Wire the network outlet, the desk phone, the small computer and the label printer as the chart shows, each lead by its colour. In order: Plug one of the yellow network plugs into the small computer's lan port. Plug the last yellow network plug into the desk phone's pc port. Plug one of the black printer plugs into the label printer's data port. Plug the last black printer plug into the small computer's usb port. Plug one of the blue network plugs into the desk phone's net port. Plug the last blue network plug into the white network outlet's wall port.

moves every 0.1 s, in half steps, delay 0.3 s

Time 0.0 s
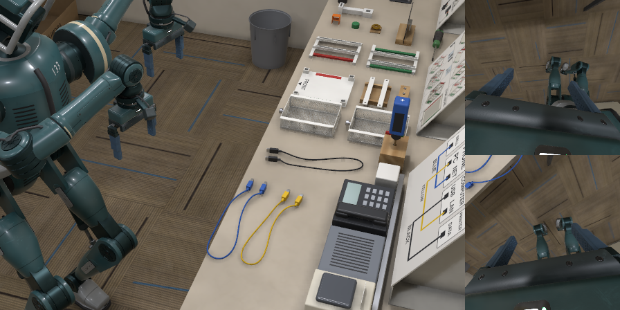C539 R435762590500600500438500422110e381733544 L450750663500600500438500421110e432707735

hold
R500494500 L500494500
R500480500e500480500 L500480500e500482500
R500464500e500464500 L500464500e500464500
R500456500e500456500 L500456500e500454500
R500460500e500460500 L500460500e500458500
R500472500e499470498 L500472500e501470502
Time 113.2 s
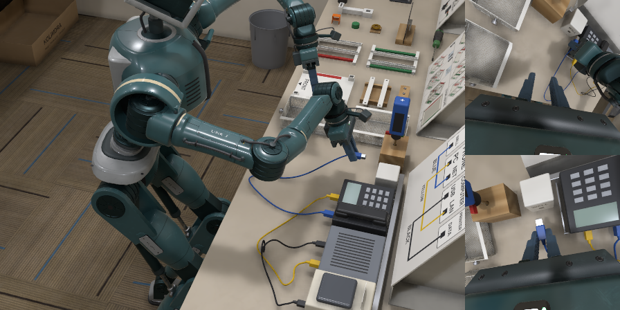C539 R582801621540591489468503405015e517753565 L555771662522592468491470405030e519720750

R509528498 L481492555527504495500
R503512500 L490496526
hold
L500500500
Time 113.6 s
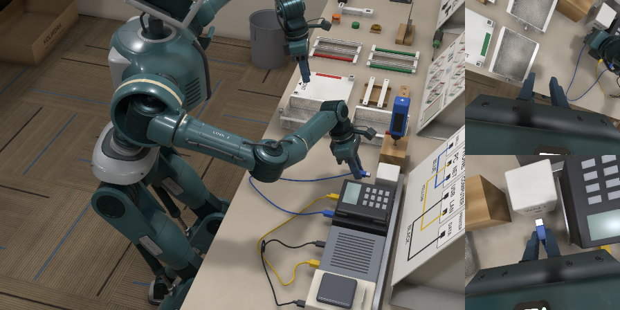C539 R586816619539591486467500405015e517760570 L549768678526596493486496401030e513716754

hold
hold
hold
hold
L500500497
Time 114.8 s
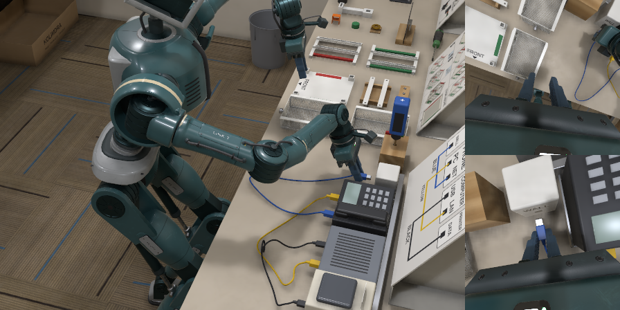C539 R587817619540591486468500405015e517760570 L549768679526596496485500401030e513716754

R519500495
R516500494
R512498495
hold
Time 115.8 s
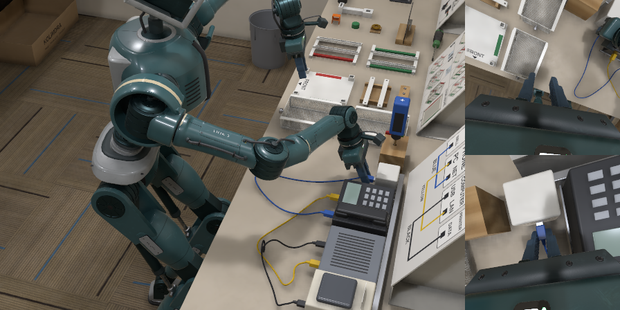C539 R591817617538591487468500405015e517759571 L549768679526596496485500401030e513716754

R521500491
hold
R518500493 L503500500
hold
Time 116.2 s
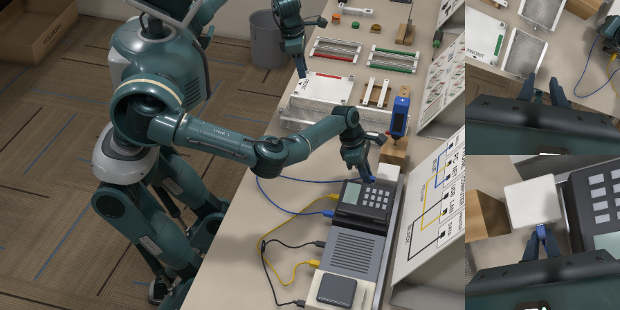C539 R592817617538592487468500405015e518759573 L549768679526596496485500401030e513716754

hold
R507500496
R499500498
R497498500
hold
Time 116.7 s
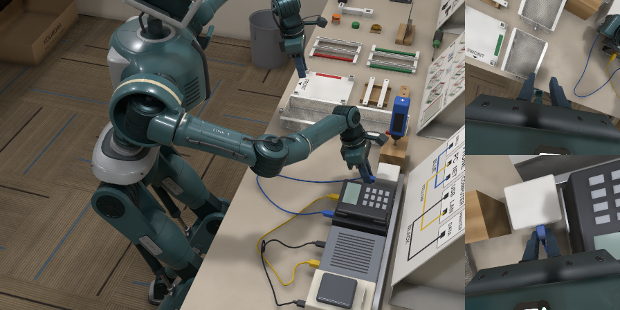C539 R592817617537592487468500405015e518759573 L548767679526596496485500401030e513716754

hold
R497498500500500500515
R497498500500500500512
hold
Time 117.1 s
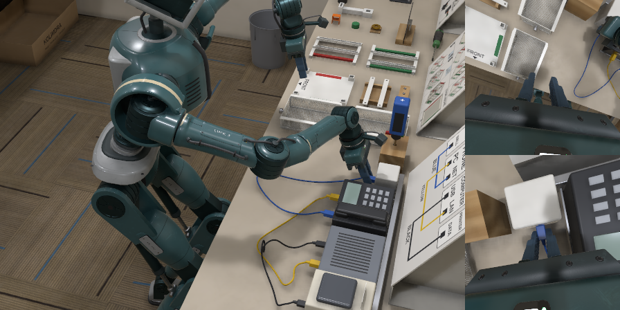C539 R592817617539591487468500405015e517759572 L549768679526597496485500401030e513716754

hold
R498494501
R482460507
R462424511500500500533
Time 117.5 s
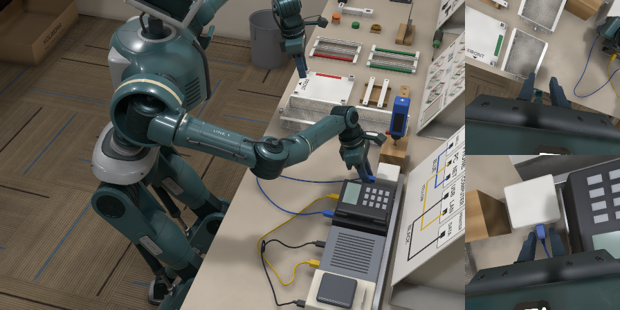C539 R592817617539591487468500405027e517759572 L549768679526596496485500401030e513716754

R445408512
R436410511e497472468
R431412513e497474474
R428414513e499468480
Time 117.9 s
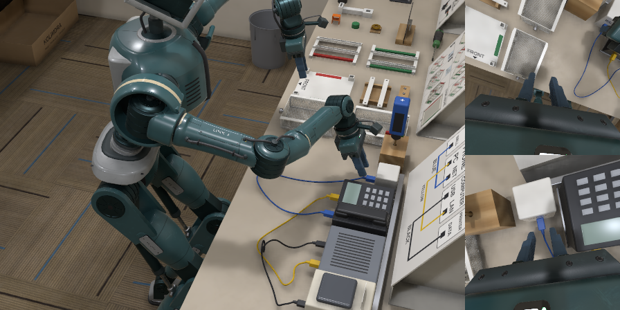C539 R585804619539591487468500405038e517754566 L549768679526597496485500401030e513716754

R428416513
R434422511
R457450507
hold
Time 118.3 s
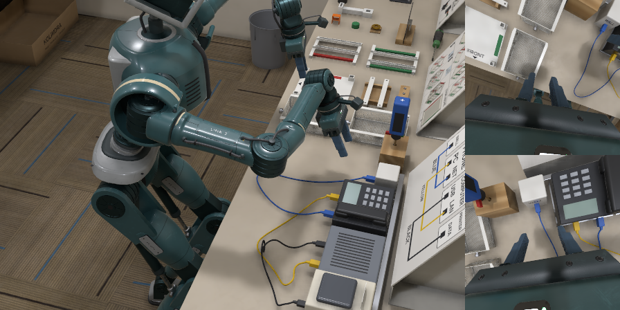C539 R571786621539591487468500405060e517747561 L549768679526597496485500401030e513716754

R497498500
R500500500
R498502494500500500470
R488520466
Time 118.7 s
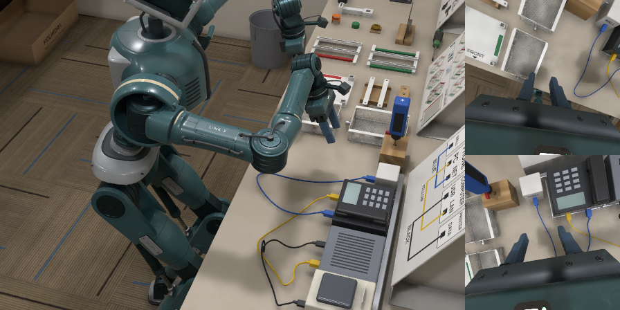C539 R565780622539591487468500405060e517744560 L549768679526597496485500401030e513716754

R474538434
R467546416
R465546414499500498500
R465548414
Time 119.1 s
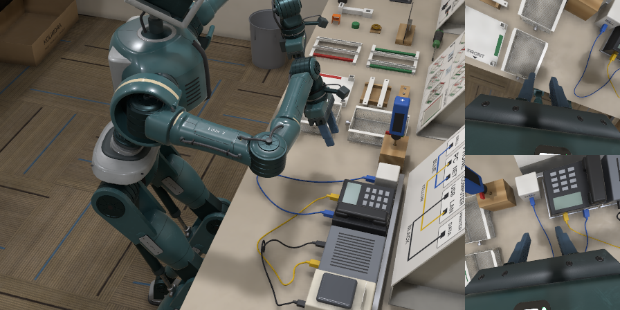C539 R563783617539591487468500405046e516745558 L549768679526596496485499401030e513716754

R465550414
R470552416
R475552422
R486552442500502500500
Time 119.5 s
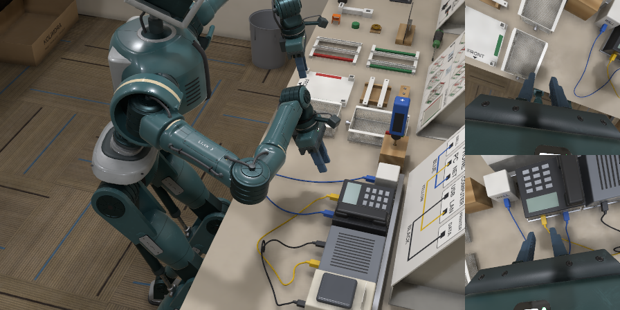C539 R555794597540591486468500405030e502751537 L549768679526596496485499401030e513716754

R501550463
R515552480
R519550489
R513532494
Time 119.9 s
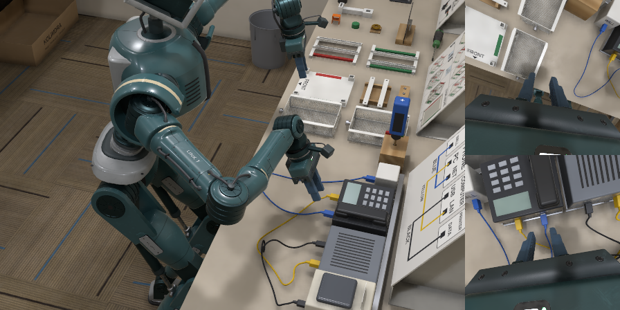C539 R553805584540591486467500406030e491755528 L549768679526596496485500401030e513716754

R506510498
hold
hold
R510518500
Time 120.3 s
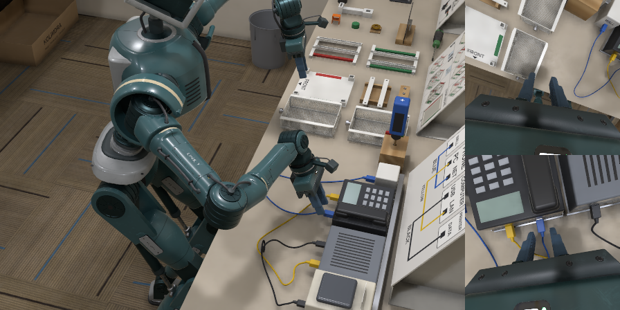C539 R555812582540591486467500406030e491757528 L549768679526596496485500401030e513716754

R519534497
R516534497
R509518498
R504506499
hold
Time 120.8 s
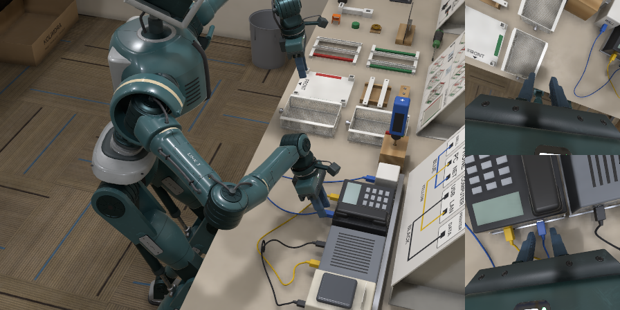C539 R558816582540591486467500406030e492759530 L549768679526597496485500401030e513716754

hold
R500500500500498500470
hold
R500500500500500500500
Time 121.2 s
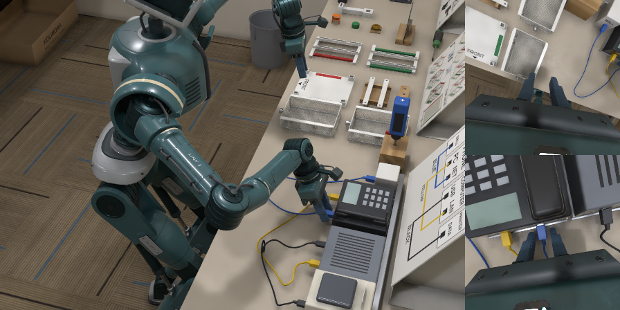C539 R559817582540591486467500406030e492759530 L549768679526596496485500401030e513716754

hold
hold
hold
hold
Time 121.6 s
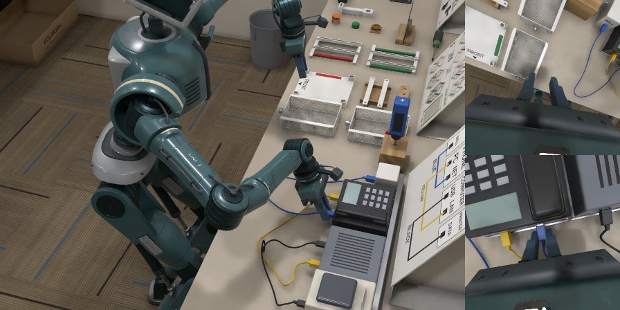C539 R559818582540591486467500405015e492759530 L549768679526596496485500401030e513716754

hold
R506498501
R512498498
R517498496
R521498493
R518498493
hold
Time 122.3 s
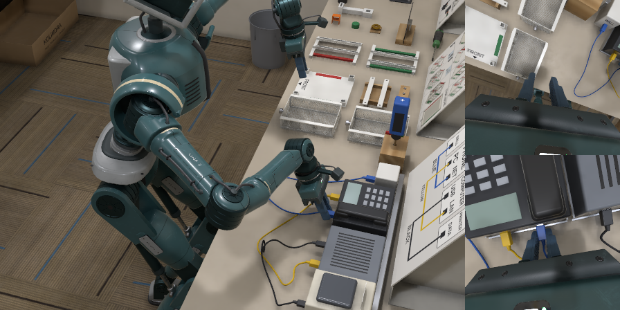C539 R560817582539591486467500405015e493759530 L549768679526596496485500401030e513716754

hold
R510498497
R506498498
R500498500
R496498501
hold
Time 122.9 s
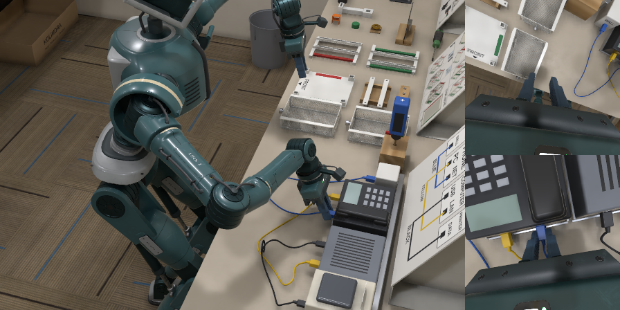C539 R560817582539591486468500405015e493759530 L549768679526596496485500401030e513716754

hold
hold
R497498503500500500514
R496498501500500500512
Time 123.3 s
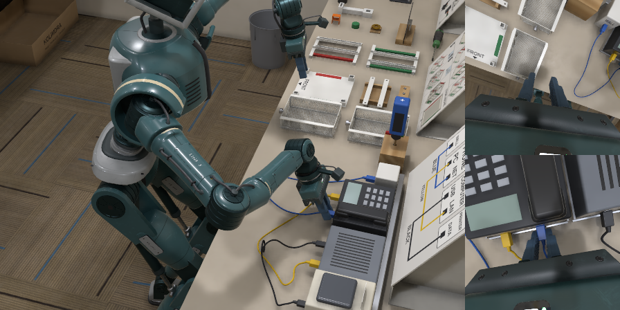C539 R560818582540591486468500405015e492759530 L549768679526597496485500401030e513716754

hold
hold
R490478503
R473440512
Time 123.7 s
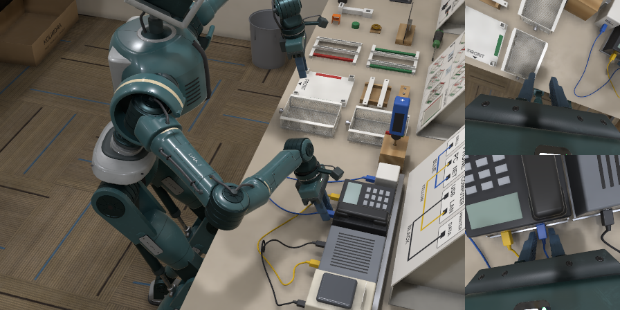C539 R559817582540591486468500405027e492759530 L549768679526596496485500401030e513716754

R457412520500500500533
R446408529500500500500
R440410534
R438414538
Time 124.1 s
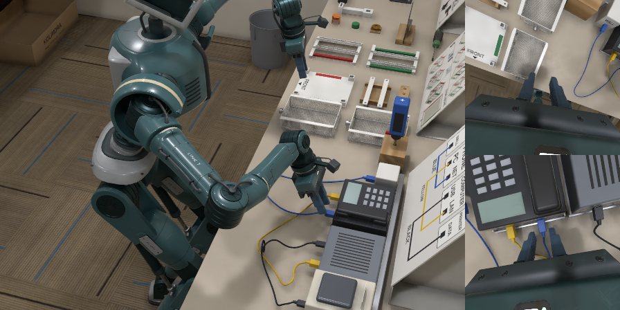C539 R554807584540591487468500405029e492755528 L549768679526596496485500401030e513716754

R438416538
R438416538
R452434527e520452512
R475468513e511464507
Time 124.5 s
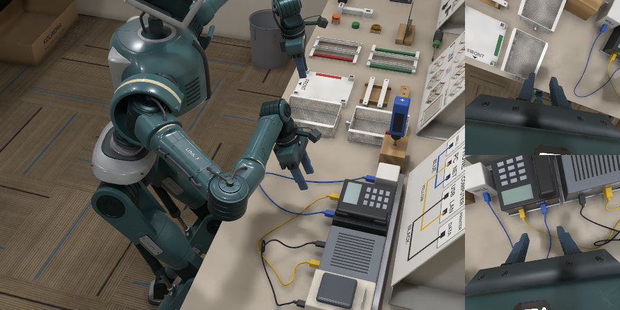C539 R541788591540590487468500405060e494749529 L549768679526597496485500401030e513716754

R493492504
hold
hold
hold
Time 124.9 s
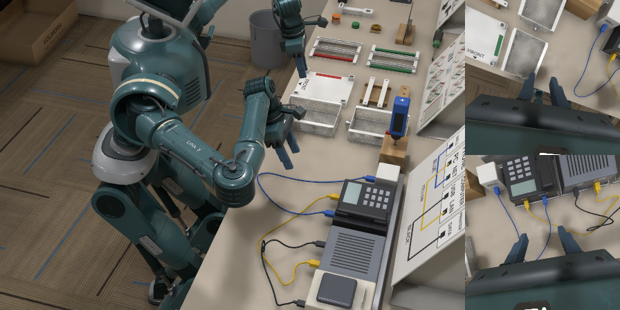C539 R535780595540591486468500405060e496742530 L549768679526596496485500401030e513716754

hold
hold
hold
hold
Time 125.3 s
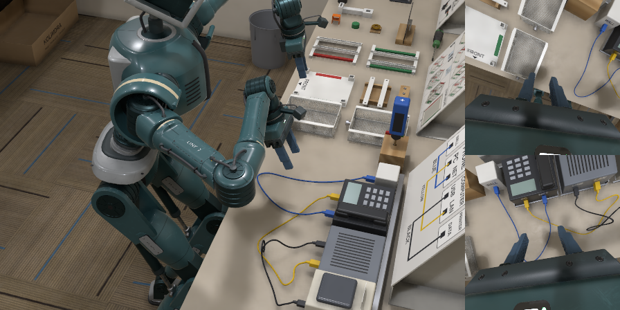C539 R535780595540591487468500405060e497742530 L549768679526597496485500401030e513716754

hold
hold
hold
hold
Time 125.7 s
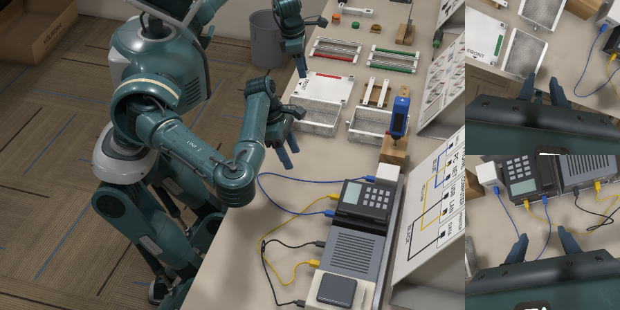C539 R535780595540591487468500405060e497742530 L549768679526597496485500401030e513716754

done
